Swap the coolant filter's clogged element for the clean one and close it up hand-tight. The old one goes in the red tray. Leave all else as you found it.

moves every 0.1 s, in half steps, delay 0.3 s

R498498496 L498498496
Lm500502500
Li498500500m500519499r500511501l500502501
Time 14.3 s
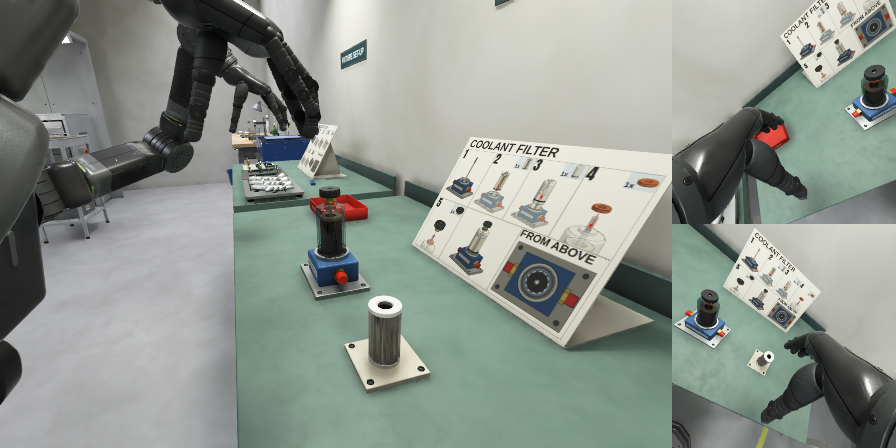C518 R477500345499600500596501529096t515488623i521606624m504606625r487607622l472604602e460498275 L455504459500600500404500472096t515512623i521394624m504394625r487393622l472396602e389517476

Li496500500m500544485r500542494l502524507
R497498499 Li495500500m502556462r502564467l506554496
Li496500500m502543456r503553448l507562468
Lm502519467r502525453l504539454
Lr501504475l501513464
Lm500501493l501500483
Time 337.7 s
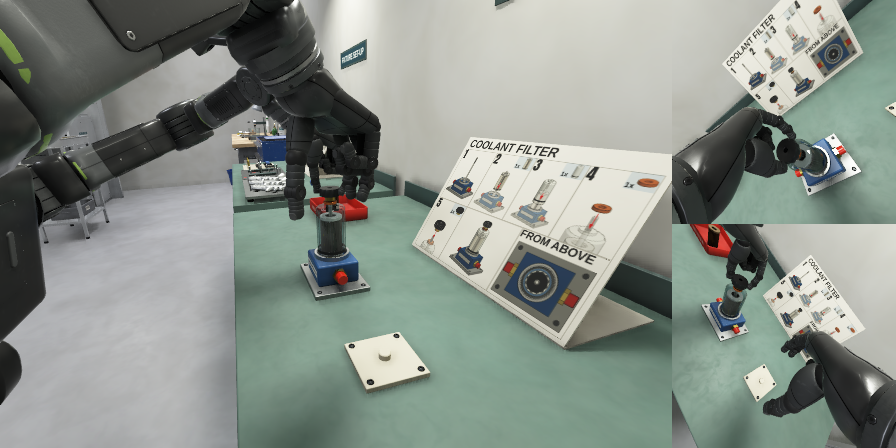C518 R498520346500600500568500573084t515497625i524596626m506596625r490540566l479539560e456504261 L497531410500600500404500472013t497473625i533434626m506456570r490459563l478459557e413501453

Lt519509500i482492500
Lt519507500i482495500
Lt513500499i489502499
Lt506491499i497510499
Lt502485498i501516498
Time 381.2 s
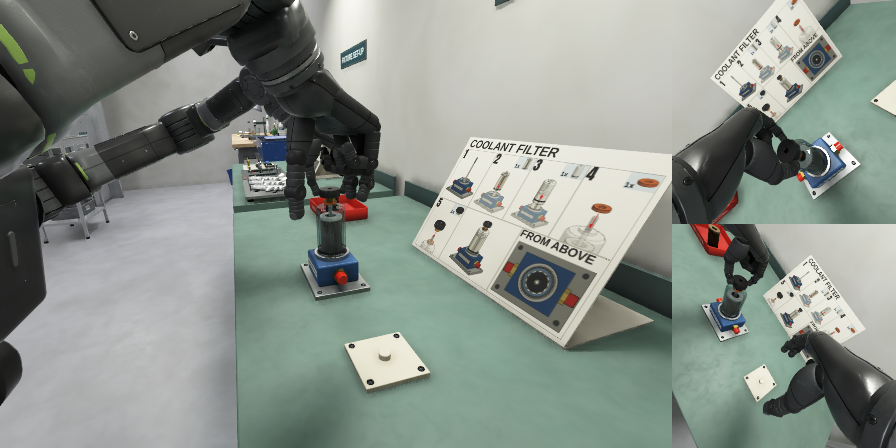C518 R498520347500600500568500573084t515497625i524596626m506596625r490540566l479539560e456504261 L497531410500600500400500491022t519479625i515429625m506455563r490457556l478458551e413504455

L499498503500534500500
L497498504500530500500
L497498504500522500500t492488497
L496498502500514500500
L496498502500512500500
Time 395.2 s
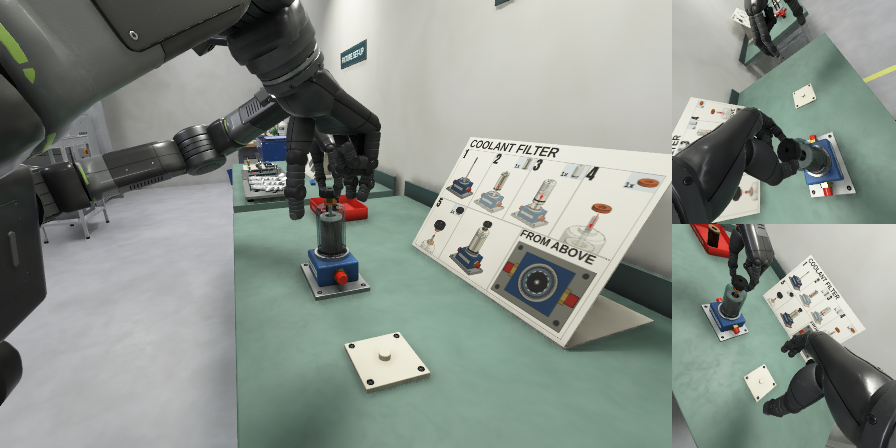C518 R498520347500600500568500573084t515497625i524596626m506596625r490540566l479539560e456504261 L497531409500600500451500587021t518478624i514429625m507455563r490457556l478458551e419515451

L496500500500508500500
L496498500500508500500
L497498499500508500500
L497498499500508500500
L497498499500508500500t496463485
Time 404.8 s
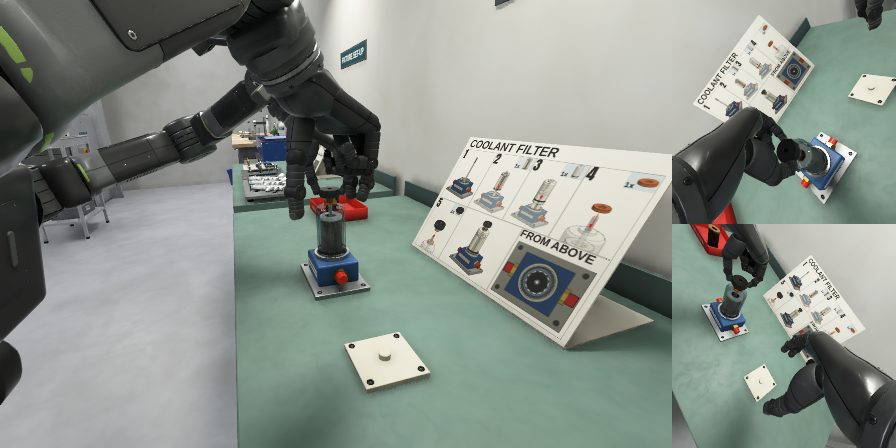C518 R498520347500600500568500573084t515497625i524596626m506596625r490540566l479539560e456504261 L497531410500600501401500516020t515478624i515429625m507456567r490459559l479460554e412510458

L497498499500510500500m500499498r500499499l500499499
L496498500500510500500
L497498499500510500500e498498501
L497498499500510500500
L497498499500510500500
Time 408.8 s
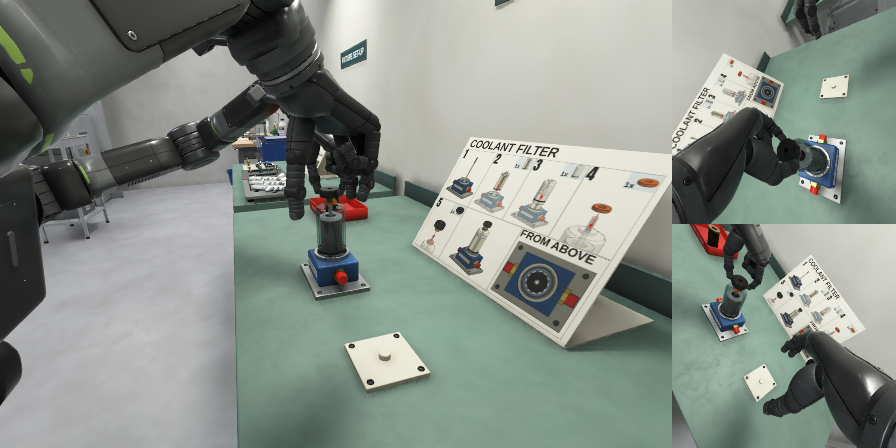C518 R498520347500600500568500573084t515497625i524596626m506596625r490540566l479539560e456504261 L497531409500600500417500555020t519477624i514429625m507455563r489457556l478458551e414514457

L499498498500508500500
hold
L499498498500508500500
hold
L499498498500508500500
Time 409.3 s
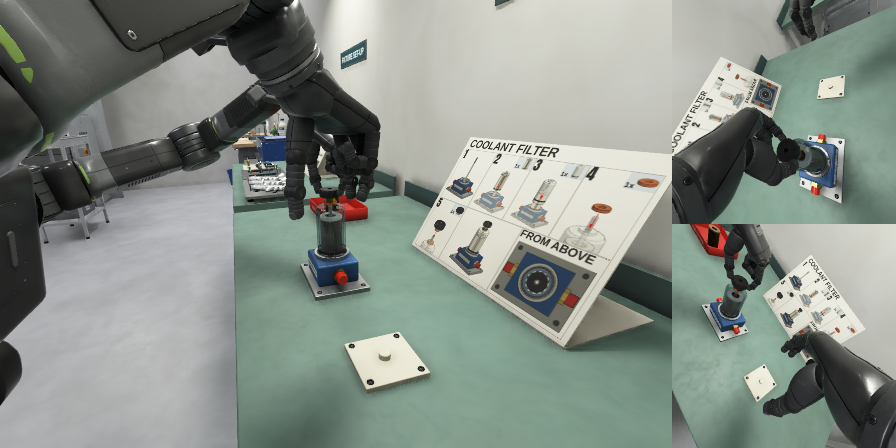C518 R497520347500600500568500573084t515497625i524596626m506596625r490540566l479539560e456504261 L497531409500600500419500558020t517477624i514429625m507455563r489457556l478458551e414514457

hold
L499498498500508500500
hold
L499498498500508500500
hold
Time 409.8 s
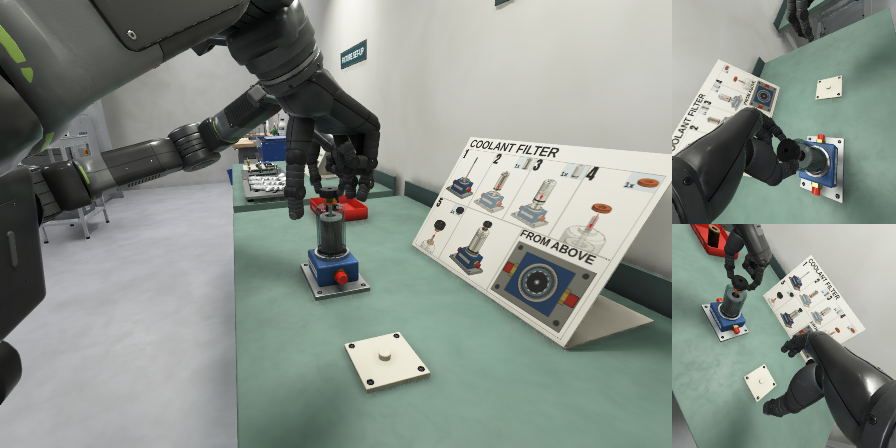C518 R497520347500600500568500573084t515497625i524596626m506596625r490540566l479539560e456504261 L497531409500600500420500561020t517478624i514429625m507455563r490457556l478458551e415514457

L497498499500500500500
hold
hold
hold
hold
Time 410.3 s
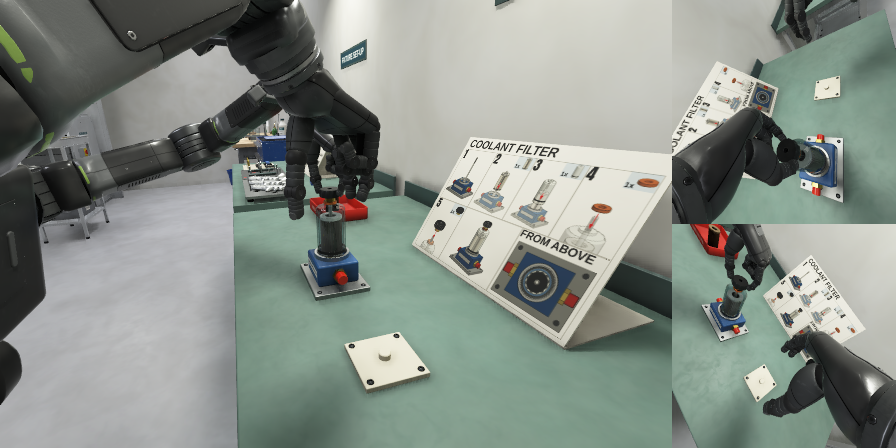C518 R498520347500600500568500573084t515497625i524596626m506596625r490540566l479539560e456504261 L497531409500600500421500562020t517477624i514429625m507455563r490457556l478458551e415514456

Lt495465487i507538484
Lt495484496i504518496
Lt500501500i500499500
hold
Lt499501500i500498500
Lt499501500i500498500
L498498501t499503500i500496500
Lt498510499i500491500m500501505r500502504l501502503
Lt498512499i501489500m500501506r500501504l500501503
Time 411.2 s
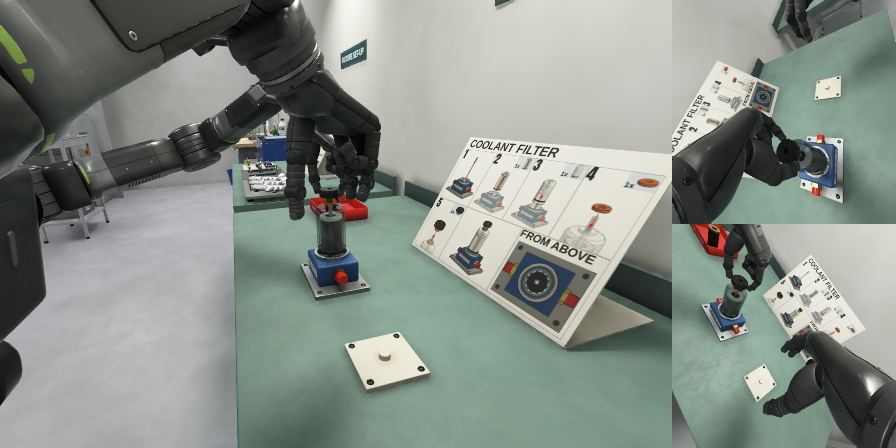C518 R498520347500600500568500573084t515497625i524596626m506596625r490540566l479539560e456504261 L497531409500600500421500562024t518480624i514427625m507455563r489457556l478458551e415514456

Lt498508500i501493500m499499507r500502507l500501504
Lm499500506r500500504l500501502
Lm500500505r500500504l501502504
Lr500500502
L498494501t500501500i500498500m500500502r500500502l501501504
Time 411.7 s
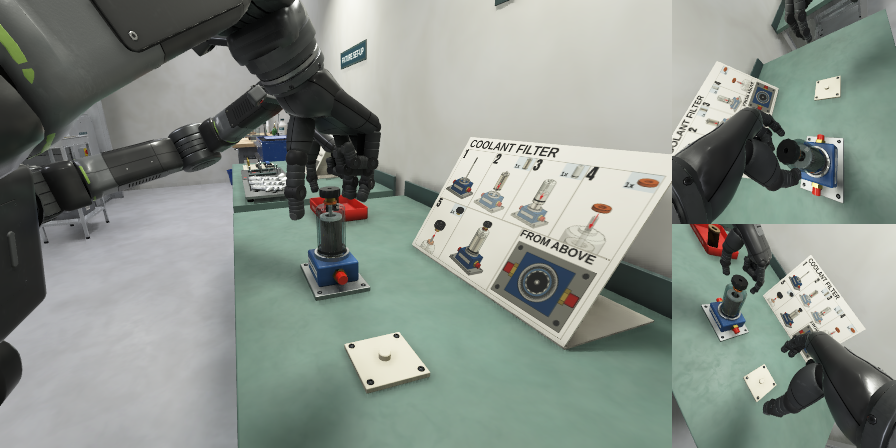C518 R498520347500600500568500573084t515497625i524596626m506596625r490540566l479539560e456504261 L497531409500600500422500562040t516491624i515416625m507456569r490459560l478459554e415514456

L498488501t500500501i500499500r500500502l501500502
L498478501t500504500i500496500
L498468501t500501500i500499500r500501501
L497458499t500506499i500494500
L496452500t500504500
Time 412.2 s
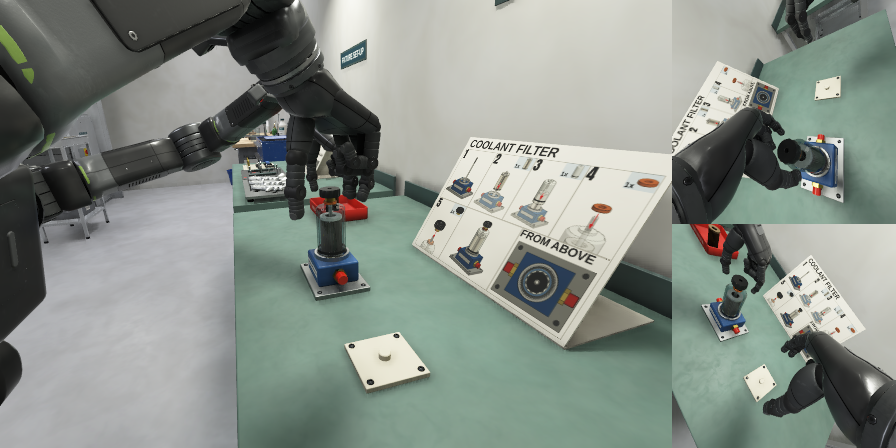C518 R498520347500600500568500573084t515497625i524596626m506596625r490540566l479539560e456504261 L497531409500600500421500562042t515492624i515414625m506456574r490459565l479461559e415514456

L496462500
L496480502
hold
hold
L492496506500496500500t500501500i500499500
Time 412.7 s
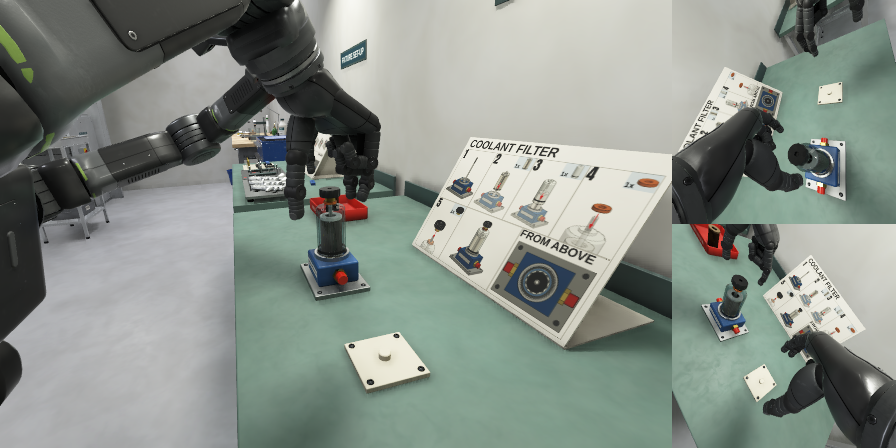C518 R498520347500600500568500573084t515497625i524596626m506596625r490540566l479539560e456504261 L497522409500600500422500562051t515498624i515408625m506456574r490460566l479461559e416509453

L487492513500490500500t500502500i500498500
L479486526500484500500t500503500i500497500
L475482535499480498500i500498500
L468482545499476498500t500504500i500497500
L464482554500476500500t500502500e460492536
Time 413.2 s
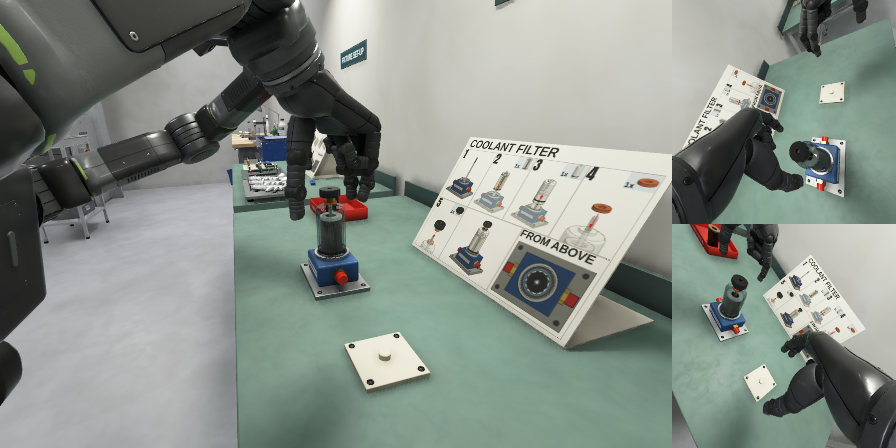C518 R498520347500600500568500573084t515497625i524596626m506596625r490540566l479539560e456504261 L495520411500600500419500558053t515499624i515407625m506456574r490460566l479461559e415509454

L459486558500478500500t500503500i500497500e456492537
L459490558500480500500t500502500
L459494558500480500500t500503500i500497500
L459494558500482500500
L459494561500482500500t500503500i500497500
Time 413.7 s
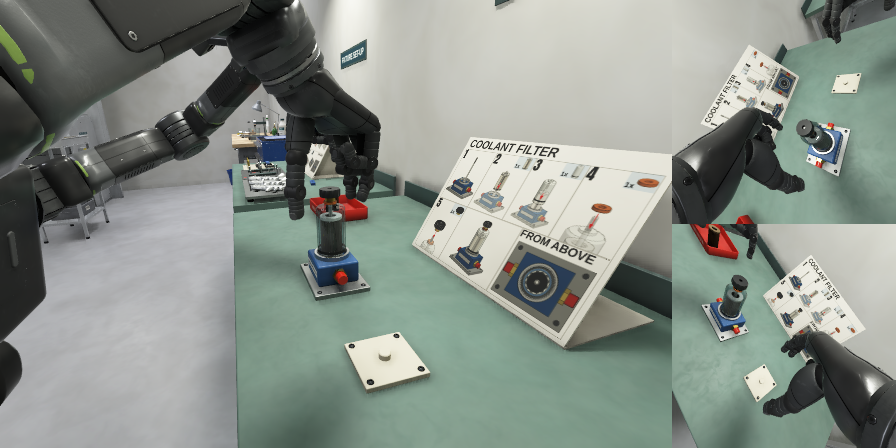C518 R498520347500600500568500573084t515497625i524596626m506596625r490540566l479539560e456504261 L487517424500600500409501542059t515504624i515402625m506456574r490460566l479461559e406507463

L462494563501482502500
L463494561501482502500t500503500i500498500
L463494556500482500500i500498499
L459494556500480500500t500502499e454504525
L456494555500480500500t500502499i500497499e454500520
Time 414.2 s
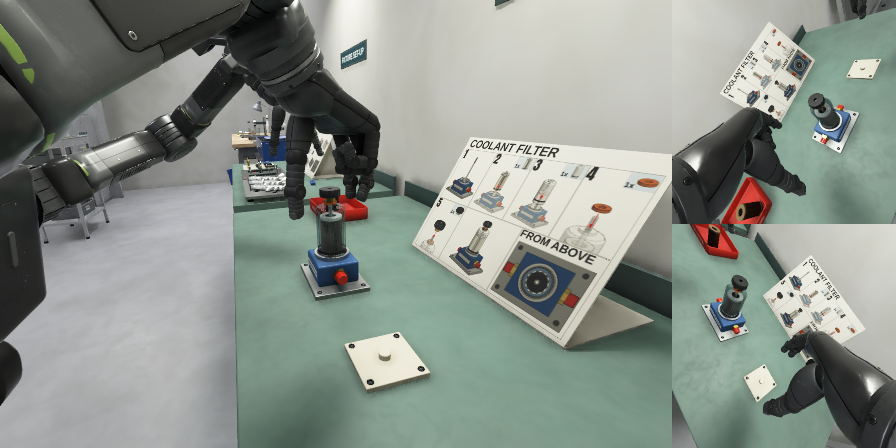C518 R497520347500600500568500573084t515497625i524596626m506596625r490540566l479539560e456504261 L478516439500600500404500526066t515508624i515398625m506456574r490460566l479461559e395509471

L460496551500484500500t500503499i500495498e460502518
L467498545501486502500t500501500i500496499e469504513
L477496534501490502500t500502500i500496499
L482496522500492500500
L489496510
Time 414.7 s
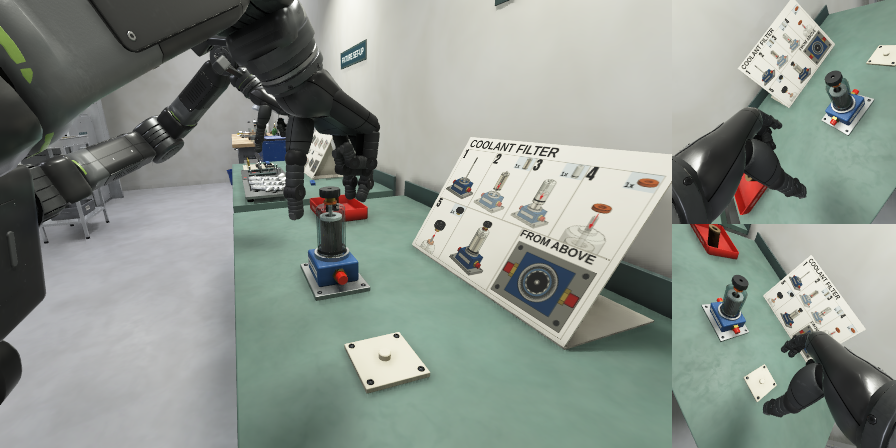C518 R497520347500600500568500573084t515497625i524596626m506596625r490540566l479539560e456504261 L468515453501600499401501511069t515511623i515398625m506456574r490460566l479461559e383510477

hold
hold
hold
hold
L496498497
L498498496
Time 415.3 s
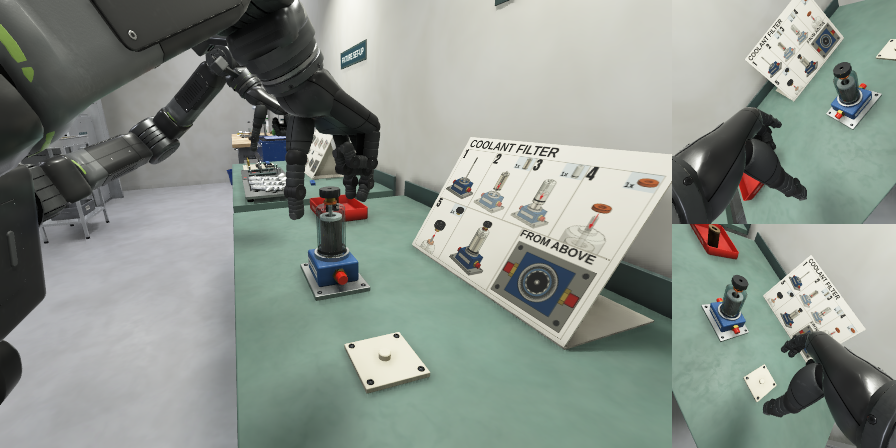C518 R498520347500600500568500573084t515497625i524596626m506596625r490540566l479539560e456504261 L466515457500600499400500506071t515512623i515396624m506456574r490460566l479461559e380511478

L498498496
hold
hold
hold
hold
hold
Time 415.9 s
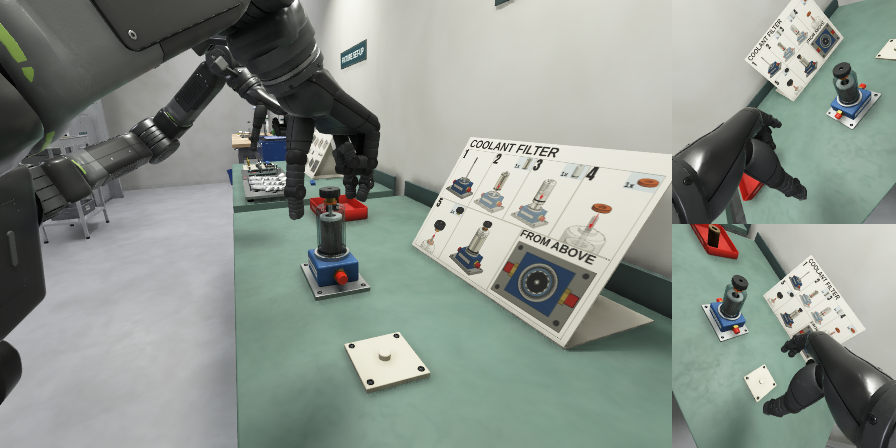C518 R498520347500600500568500573084t515497625i524596626m506596625r490540566l479539560e456504261 L465515457500600500400500506071t515512623i515396624m506456574r490460566l479461559e380511478

hold
hold
hold
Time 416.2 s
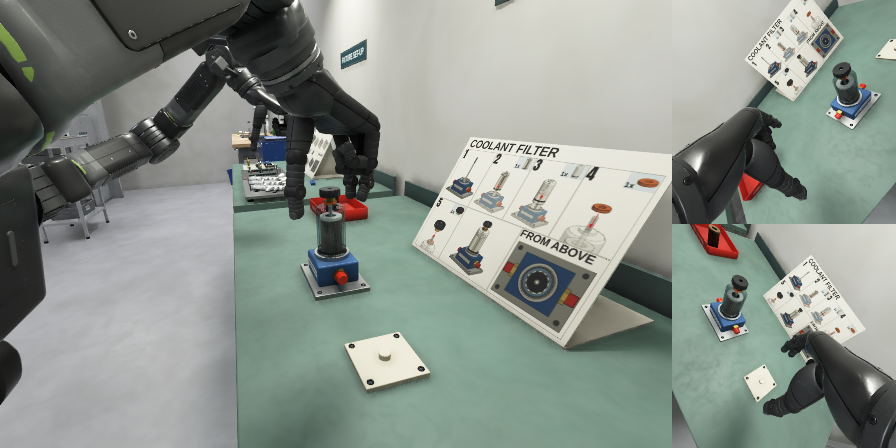C518 R497520347500600500568500573084t515497625i524596626m506596625r490540566l479539560e456504261 L465515457500600499400500506071t515512623i515396624m506456574r490460566l479461559e380511478

hold
hold
hold
hold
hold
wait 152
done
